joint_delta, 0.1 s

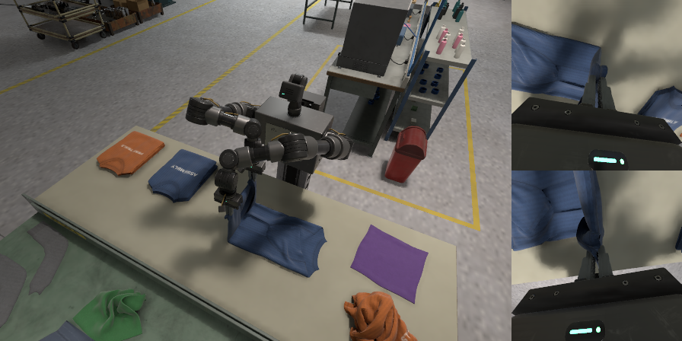R joints 121 10 -92 129 -72 26 28, 350 -57 1047, 0 0 -100, 9 -100 0, 8. L joints 122 -16 -124 63 -65 46 -5, 569 -46 1047, 1 0 -100, 9 -100 0, 6. Torso joints 697. Base. Camera 1115 381 2016, -61 -34 -72, -50 87 2

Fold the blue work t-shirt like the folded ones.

R518486489486525505506499 L504538523543504476509499 B500500500
